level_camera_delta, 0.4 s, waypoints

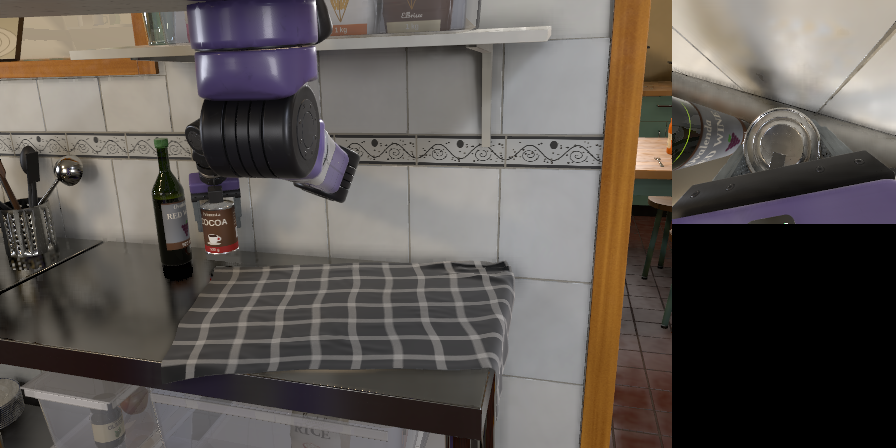R -305 442 1462, -8 91 42, 98 0 19, 79. Camera 1416, -1 30 95, 100 5 0

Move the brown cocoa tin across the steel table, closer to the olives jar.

R496493470500500500487
